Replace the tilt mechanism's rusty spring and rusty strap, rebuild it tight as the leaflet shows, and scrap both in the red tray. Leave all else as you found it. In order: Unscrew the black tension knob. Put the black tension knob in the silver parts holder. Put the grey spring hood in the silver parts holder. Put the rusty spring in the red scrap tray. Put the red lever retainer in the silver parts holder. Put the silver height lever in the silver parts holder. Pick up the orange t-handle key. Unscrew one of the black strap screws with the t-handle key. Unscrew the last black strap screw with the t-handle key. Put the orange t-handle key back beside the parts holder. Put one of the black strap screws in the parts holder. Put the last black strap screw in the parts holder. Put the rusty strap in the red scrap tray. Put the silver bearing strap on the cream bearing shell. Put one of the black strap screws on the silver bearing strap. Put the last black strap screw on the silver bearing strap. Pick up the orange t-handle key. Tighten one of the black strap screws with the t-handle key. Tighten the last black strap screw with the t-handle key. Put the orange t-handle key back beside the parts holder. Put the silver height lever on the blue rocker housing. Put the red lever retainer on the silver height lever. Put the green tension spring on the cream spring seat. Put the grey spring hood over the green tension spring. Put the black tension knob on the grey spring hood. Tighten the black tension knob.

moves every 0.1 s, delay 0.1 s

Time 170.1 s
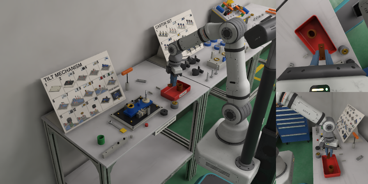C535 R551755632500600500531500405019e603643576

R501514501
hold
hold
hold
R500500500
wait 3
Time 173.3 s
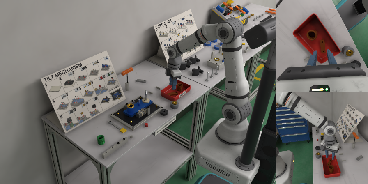C535 R548753634499600500525500403033e601644578

R461495533500512500500
R458501535500514500500
R457503536500516500500
R456503536500516500500
R456503536500515500500
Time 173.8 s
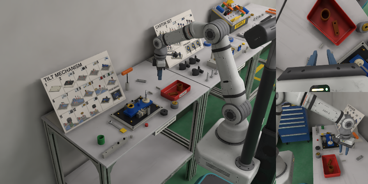C535 R526751652500600500500500400033e584654594

R458504535500515501500
R462512532501513501500
R468520527501511501500
R478526518500508501500
R489528509500506500500
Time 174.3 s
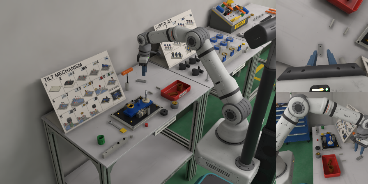C535 R506758668500600500476500403033e569670608

R497522503
R499513500
R501505500
R501501500
hold
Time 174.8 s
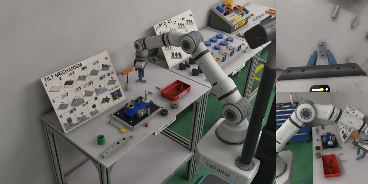C535 R505766670500600500472500404033e567673609

hold
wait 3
R499506499
R499511499
R499511499
R500507500
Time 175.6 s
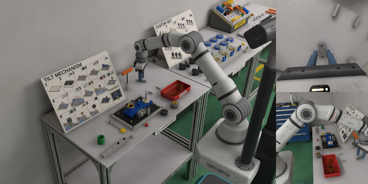C535 R504769670500600500472500404033e566674610

R500504500
hold
hold
R500499499500500501467
hold
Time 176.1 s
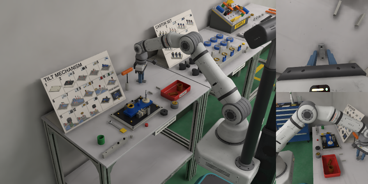C535 R504770670500600500472500404033e566674610

hold
hold
hold
hold
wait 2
R500489500
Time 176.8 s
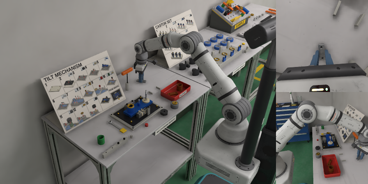C535 R504770669499600500472500404019e566674610

R500477499500498500500
R501463494500494500500
R501456487500491500500
R500461473500489500500
R500472460500488499500
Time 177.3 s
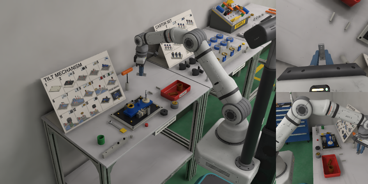C535 R504753664499600500484500401019e570666603

R500481451500487499500
R500485448500485500500
R500487447500484500500
R500487447500483500500
R500487447499482500500
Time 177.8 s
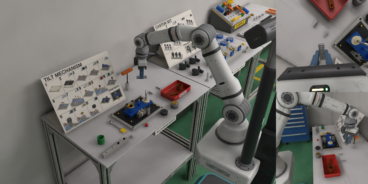C535 R504745636499600501512501401019e577654587

R500488447499482500500
R500488447499482500500
R500487446500482500500
R500487447500483500500
R500488447500483500500
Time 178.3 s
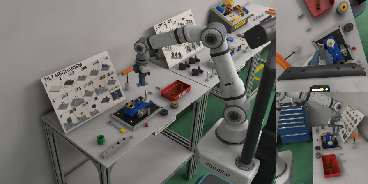C535 R505738608499600501544501410019e585647572

R499489448499484499500
R500491449499485499500
R500501457499488500500
R500515467500490500500
R499532481500490500500
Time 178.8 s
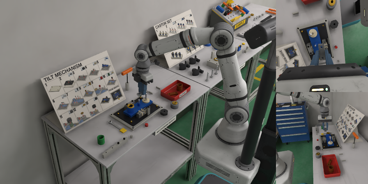C535 R505738583500600501565501424019e589644564

R499543491499490500500
R500541498499493500500
R500532500500496500500
R500520500
R500512500500499501500
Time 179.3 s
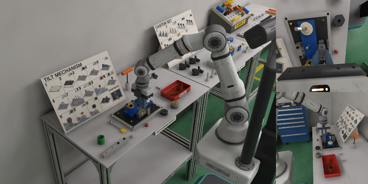C535 R505756581500600500573500432019e582647565

R500505500
R501501500500500500500
hold
hold
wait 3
R499500500497500503500
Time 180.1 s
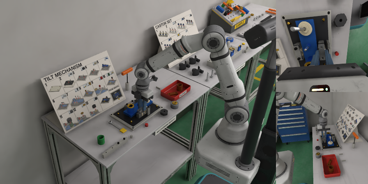C535 R505758581500600500574500432019e581648565

R499501499494500506500
R500501500
R500502500
R500503500
R501503500
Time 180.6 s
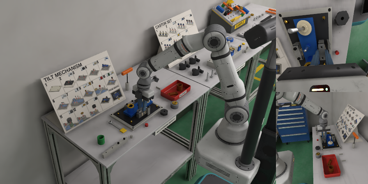C535 R505759581495600495573500432019e582647566

R501501501
R501500501
R501500501501500499500
R501501501503500497500
R501502501504500496500
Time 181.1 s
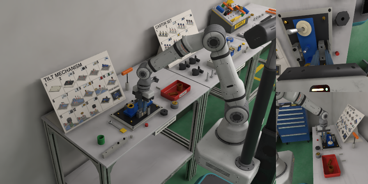C535 R505759581496600496574500432019e582648566

R501502501504500496500
R501502500
hold
R500501500
R500500500
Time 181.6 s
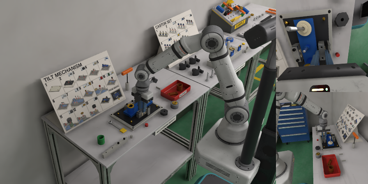C535 R505760581500600500574500432019e580648566

hold
hold
R500500500500500500511
hold
hold
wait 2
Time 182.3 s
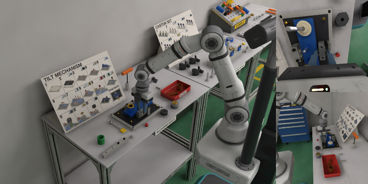C535 R505760581500600500574500432030e580648566

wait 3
R500489500500501500500
R500479498500504500497
R497471491500511500500
R492471481500518500497
R486480469500526500500
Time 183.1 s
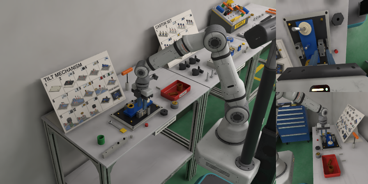C535 R504751579499600500565500424025e584646563

R482492460500532500500
R480500456500536500500
R480502455499538500496
R480503456499540500500
R480504456499540500500
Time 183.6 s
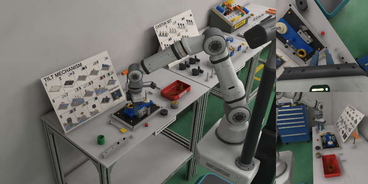C535 R494748557500600501509501400021e577649556

R480504455499539500500
R481506455499538500500
R483516462500533501500
R486526471500527501500
R492528483499519500500
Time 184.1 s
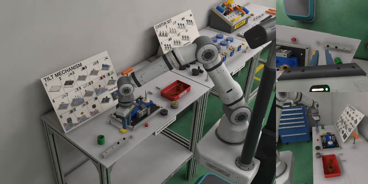C535 R484754535500600501445501417021e566656547

R497526493499512500500
R500519499499506501500
R500512500
R500505500
hold
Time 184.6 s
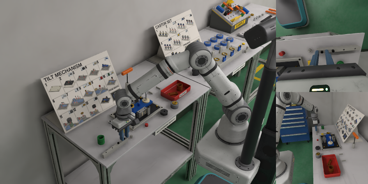C535 R483764532499600500432500426021e562659546

hold
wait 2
R500501500
R500503500500500500479
hold
hold
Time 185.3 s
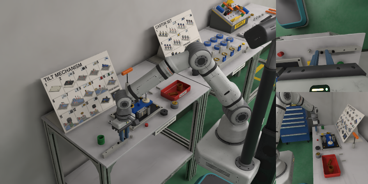C535 R483765532499600500432499426018e562659546

hold
hold
hold
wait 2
R500494500
R501487500
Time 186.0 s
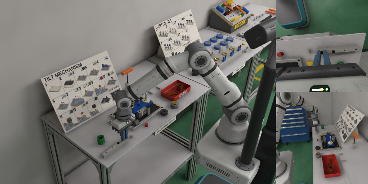C535 R483765532499600500432499426009e562659546

R502475502
R503466506
R508465517
R514471529
R519480539
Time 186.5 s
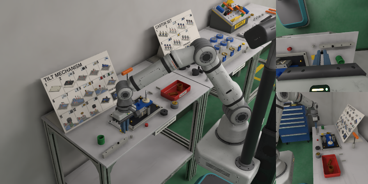C535 R485750537499600500432499426009e571653550

R521487544
R522491546
R523491546501500499500
R523491546
R522492546
